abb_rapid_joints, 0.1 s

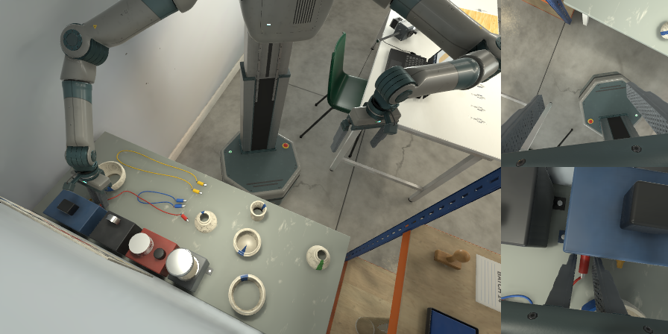R joints 15 71 -49 67 73 -39 30, 455 -753 56, 23 -15 -96, -55 -84 0, 25. L joints 74 41 -82 123 -101 95 -100, 493 169 337, 0 0 -100, 0 -100 0, 128. Torso joints 929. Base. Camera 913 -267 1034, -48 11 -87, 15 99 4
T_ROB_R: MoveAbsJ [15.1,70.6,-48.6,67.1,72.9,-38.9,30.4], vmax, fine, tool0;
T_ROB_R: g_MoveTo 24.5;
T_ROB_L: MoveAbsJ [74.3,41.0,-81.6,122.9,-101.1,94.6,-99.5], vmax, fine, tool0;
T_ROB_L: g_MoveTo 128.0;
Set_torso [928.9];
Set_base [0.0,0.0,0.0];

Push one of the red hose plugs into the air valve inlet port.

T_ROB_R: MoveAbsJ [14.5,70.8,-48.6,67.8,71.8,-38.0,31.8], vmax, fine, tool0;
Set_base [0.2,-0.2,0.0];
